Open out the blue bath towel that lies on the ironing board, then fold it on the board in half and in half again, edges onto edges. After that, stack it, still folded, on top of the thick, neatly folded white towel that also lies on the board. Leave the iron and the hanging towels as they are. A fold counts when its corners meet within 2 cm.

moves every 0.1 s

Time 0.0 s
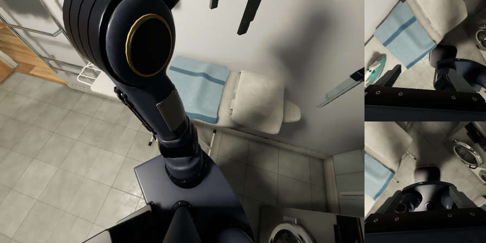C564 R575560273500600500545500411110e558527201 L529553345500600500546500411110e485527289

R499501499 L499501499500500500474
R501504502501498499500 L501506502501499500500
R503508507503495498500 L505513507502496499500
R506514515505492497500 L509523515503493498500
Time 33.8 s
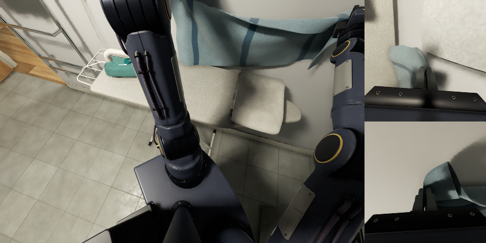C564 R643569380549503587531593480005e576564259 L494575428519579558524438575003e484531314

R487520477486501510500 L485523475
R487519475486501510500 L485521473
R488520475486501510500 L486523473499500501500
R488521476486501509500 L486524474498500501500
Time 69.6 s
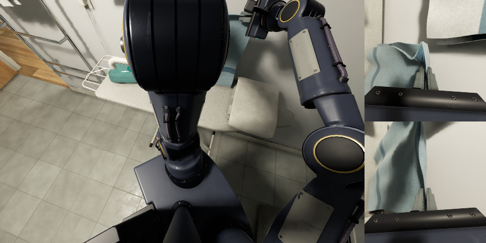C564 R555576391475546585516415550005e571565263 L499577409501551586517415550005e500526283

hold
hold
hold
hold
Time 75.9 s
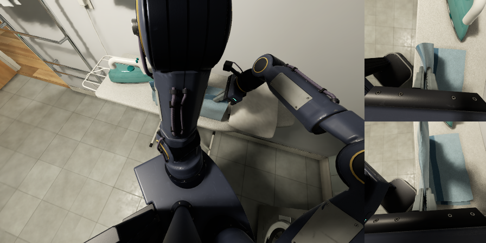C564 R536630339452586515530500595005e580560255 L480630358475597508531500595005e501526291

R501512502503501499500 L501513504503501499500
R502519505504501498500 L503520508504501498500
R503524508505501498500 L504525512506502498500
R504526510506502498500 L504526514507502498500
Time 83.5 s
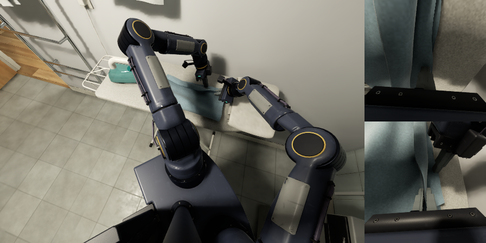C564 R547661371466580549536463586005e578585270 L537669388530594481534508594000e465576357

L499504499
L500502499
hold
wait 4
L499501498
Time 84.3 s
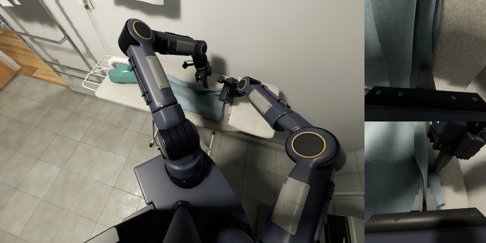C564 R547661371466580549536463586005e578585270 L537670388530594482534508594000e465576357

hold
L501501498
L504500497
L507500495
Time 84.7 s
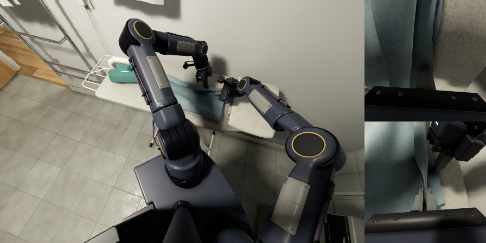C564 R547661371466580549536463586005e578585270 L538670387530594482534508594000e466576357

L508501493
L507501493
L506501494
L505501495
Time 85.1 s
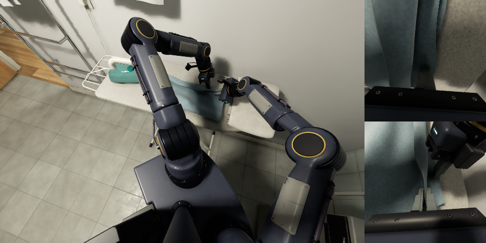C564 R547661371466580549536463586005e578585270 L541670385530594482534508594000e468576358

L504501496
L502500498
hold
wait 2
L499502498
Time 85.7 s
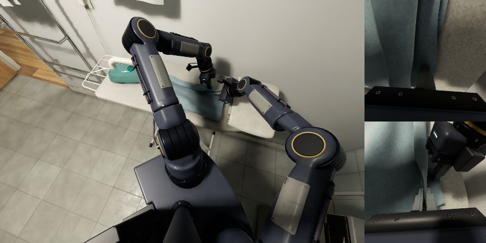C564 R547661371466580549536463586005e578585270 L542670385530594482534508594000e468576358

L500504498
L500503499
L500500499
L500500499
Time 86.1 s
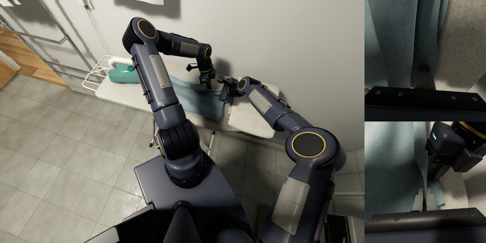C564 R547661371466580549536463586005e578585270 L542671385530594482534508594000e469576358

hold
L499502499
hold
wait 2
L501501498
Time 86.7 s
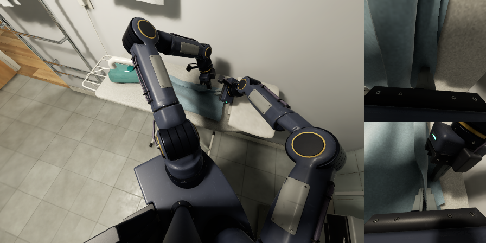C564 R547661371466580549536463586005e578585270 L542671385530594482534508594000e469576358

L503501497
L505501496
L508501494
L510501493
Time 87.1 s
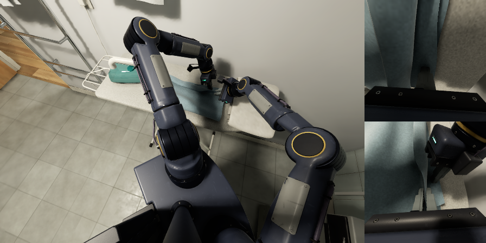C564 R547662371466580549536463586005e578585270 L543671384529594482534508594000e470576359

L510501493
L508501494
L507501495
L505501496
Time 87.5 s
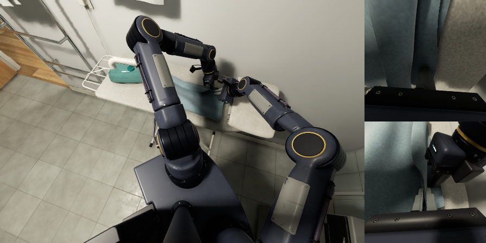C564 R547661371466580549536463586005e578585270 L547671382529594482534507594000e472575359

hold
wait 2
L502502497
L503501497
L505501496
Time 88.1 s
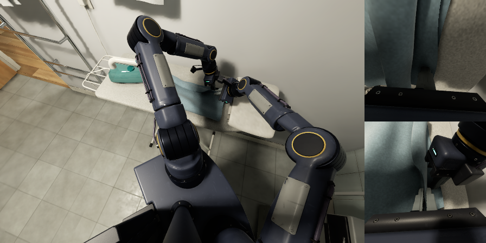C564 R547661371466580549536463586005e578585270 L547672382529594482534508594000e473575360

L506501496
L505502497
L504501497
hold
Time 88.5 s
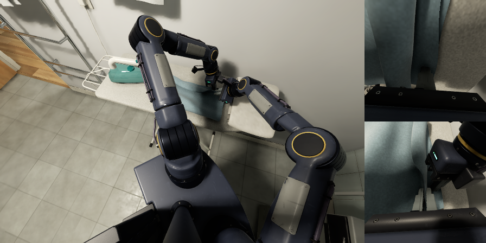C564 R547661371466580549536463586005e578585270 L549672382529594482534508594000e474575360

hold
hold
L500496499
L499489500
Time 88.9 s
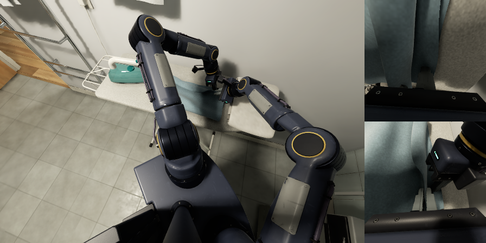C564 R547662371466580549536463586005e578585270 L549670381529594482534508594000e474575360

L497481502
L494477504
L493477505
L493479505e494493494
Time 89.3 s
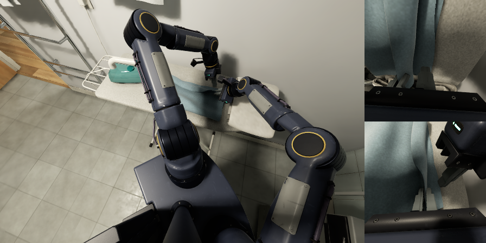C564 R547661371466580549536463586005e578585270 L547662383530594482534507594000e472570356

L494484504
L496490503
L498495501
hold
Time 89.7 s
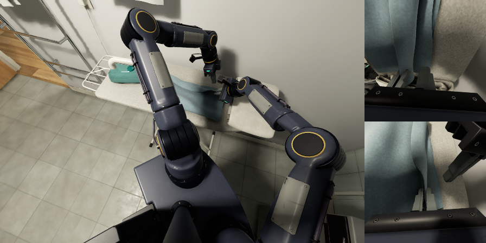C564 R547662371466580549536463586005e578585270 L545657385530594482534508594000e470568355

hold
hold
L492496498501499502540
L482491499503499504540
L471484499505499507540
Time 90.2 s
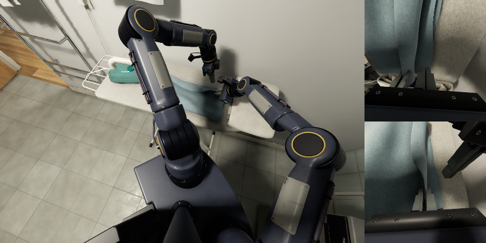C564 R547662371466580549536463586005e578585270 L542655385527595484533507594008e470565352

L464481499506499509540
L461479498507499510540e496470471
L461481496507499510540e497472470
R501500500 L459483493506499508529
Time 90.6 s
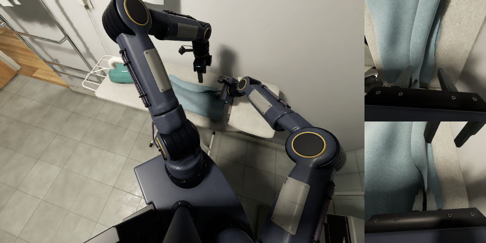C564 R547661371466580549536463586005e578585270 L526646385514599494531502595065e468552340

R502501502 L460486489505499506500
R503502503500499500500 L461491485505500504500
R503502504499498500500 L462494481504500502500
R505502505499497500500 L462496478504500502500e531469459
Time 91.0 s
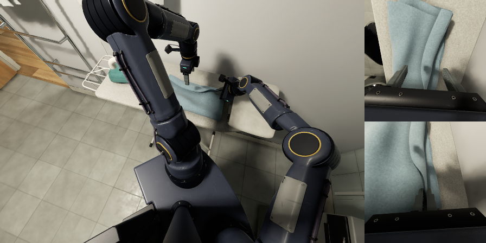C564 R548662372465581548535464587005e578588271 L511642380508600501531497595080e472538323

R504503505499497501500 L464497478504500502500e546472462
R505502505499498501500 L463497478504500501500e549479468
R504502505499498500500 L463497478504500501500e541486474
R503502505499498500500 L466496480504500501500e526492479
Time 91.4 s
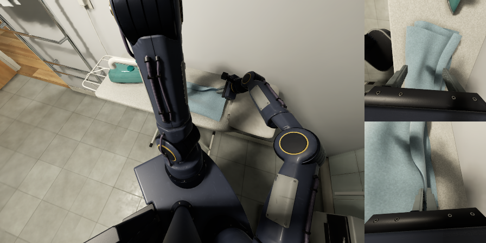C564 R550663375462581544532467589005e576594274 L493640371506600508530491595080e491529309

R503503504499498500500 L470497482503500501500e515495484
R503502502499498500500 L476498485502500501500e507497488
R502501501499498500500 L483499489501500501500e503498492
R501501500499499500500 L491500493e501499496
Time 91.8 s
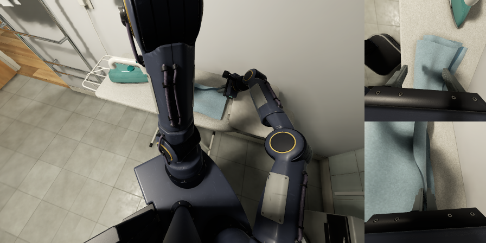C564 R552663377460582541529469590005e573599276 L483639365505599511530488595080e495527303

hold
hold
hold
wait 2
R500500499
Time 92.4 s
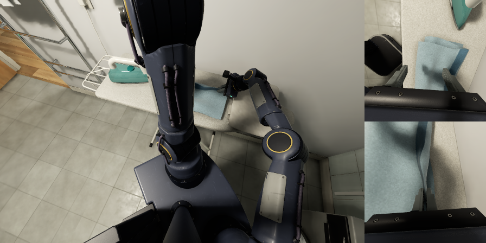C564 R552664377460582541529469591005e572600276 L482639364504599511530488595080e495527303

hold
R500501499
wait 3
R500500498500500500540
R500500498500500500540
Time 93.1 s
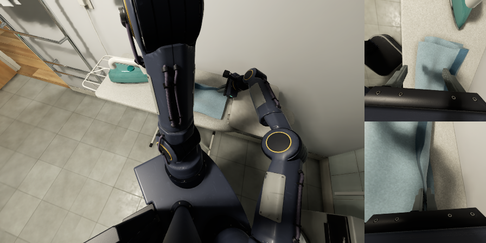C564 R552664377460582541530470591005e572601276 L482639364504599511530488595080e495527303

R500500498501500500540
R500500499501500500540
R500500499500499499540
R498501498500499500540
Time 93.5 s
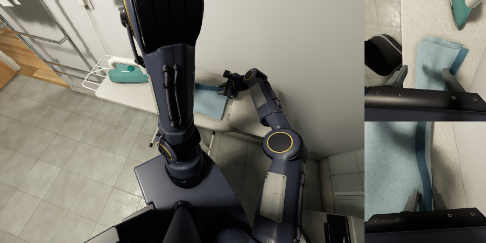C564 R552664377460582541530469590030e572600276 L482639364504599511530488595080e495527303

R499500498500500500540 L499500499
R500500498500500500532
hold
hold
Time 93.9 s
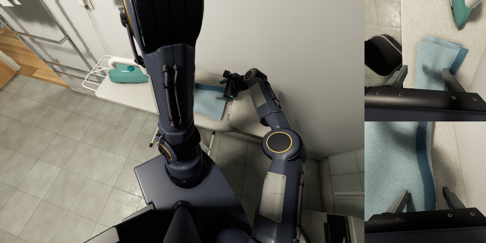C564 R552664377460582541529469591080e572600276 L482639364504599511530488595080e495527303

hold
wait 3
R500498499
R500490499
R499480499
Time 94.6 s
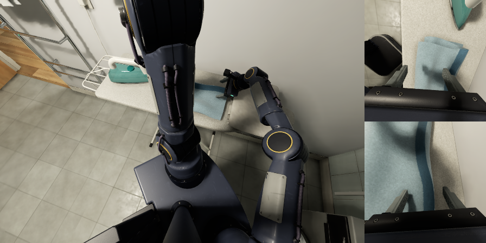C564 R552661377460582541529469591080e572600276 L482639364504599511530488595080e495527303

R498468495500501499500
R496463490498501497500
R493469481495502493500
R490482473491503489500
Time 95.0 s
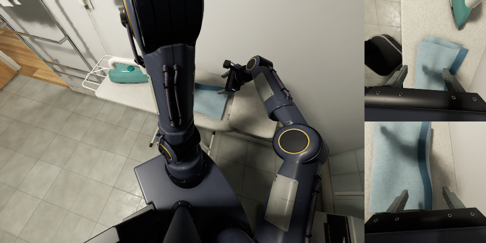C564 R550647372467587537529472591080e572587273 L482639364504599511530488595080e495527303

R489487467490503487500
R488489464490503487500
R488490464490503487500
R488490464489503487500
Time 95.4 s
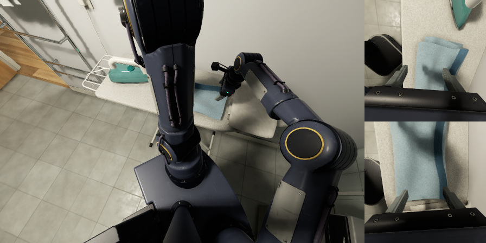C564 R545642358486596525529480594080e566570268 L482639364504599511530488595080e495527303

R489491466490503488500
R490492470491503489500
R492493477493502491500
R494495483495501493500
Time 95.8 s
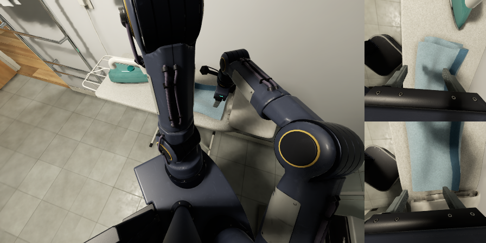C564 R542639347502599513530487594080e557561265 L482639364504599511530488595080e495527303

R497498490497501497500
hold
hold
hold
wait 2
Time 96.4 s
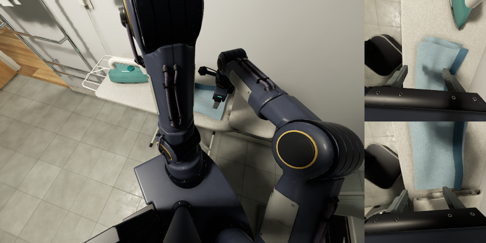C564 R541639345503599511531488594080e555560264 L482639364504599511530488595080e495527303

R503505506502500500460 L501506503501500500460
R507511514504500500460 L502512509501500500460
R512517524506499500460 L503519516500500500460
R516520530508499500500 L504523520500500500460
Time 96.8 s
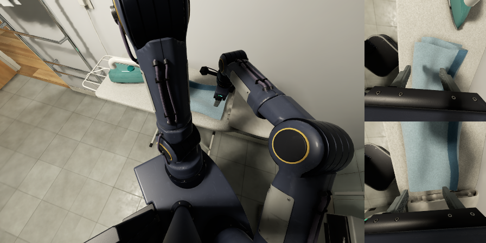C564 R544643352503599516530484594071e556564267 L483643369504599511530488595058e489529309

R518522532508499500460 L505525522500500500460
R518522532509499501460 L506525522500500500460
R517522533509500501460 L505526521501500500460
R517523532509500500460 L504527519
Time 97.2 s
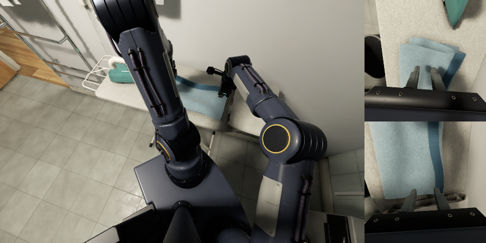C564 R552652366502596528529473592040e558577273 L485654378504599511530488595018e477536322

R513526526507499500500 L503528514
R510528518505499500500 L502527509
R506527510503500500500 L501524504
R503524504 L500520501
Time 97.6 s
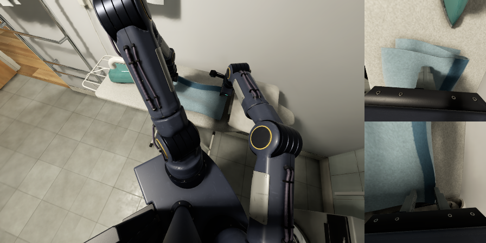C564 R557664374502594535529466590037e559590278 L486666383504599511530488595000e472544332

R501519501 L500515500
R501514499 L500511499500500500500
R500511497 L500506499
hold
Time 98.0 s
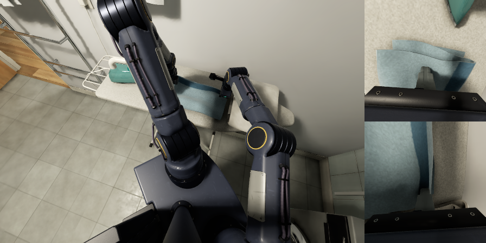C564 R558667376502593536529465589000e559594279 L487670384504599511530488595000e471547337

hold
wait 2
R499507497
R499506497 L500502499
R500505497
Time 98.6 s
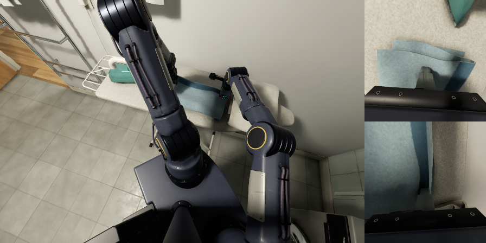C564 R557667376502593536529465589000e559593279 L486670384504599511530488595000e471547337

R500504497
R499504498 L499501497
R498504500 L498501494
R497504502 L497502491
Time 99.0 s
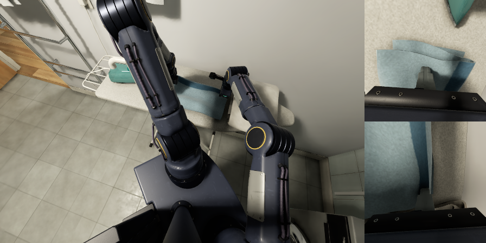C564 R557667377502593536529465589000e558594279 L486670383504599512530488594000e471546336

R496503503 L496502488
R496504503 L496502487
R497503502 L496502487
R498503501 L496502489
